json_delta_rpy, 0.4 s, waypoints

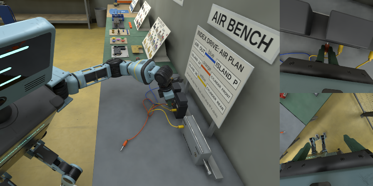R 423 -261 378, 0 0 -100, 0 -100 0, 110. L 574 540 59, 25 17 -95, 52 -86 -1, 13. Base. Camera 654 -138 672, -28 72 -64, 92 39 4

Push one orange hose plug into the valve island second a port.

{"right": {"position": {"x": 3.1, "y": 1.8, "z": -0.7}, "rotation": {"roll": -0.1, "pitch": 0.2, "yaw": 0.0}}, "left": {"position": {"x": 15.6, "y": 9.6, "z": -0.3}, "rotation": {"roll": 0.7, "pitch": -1.5, "yaw": 0.2}, "grip": 0.00}, "base": {"forward": 0.3, "left": 0.2, "turn_left": 0.0}}
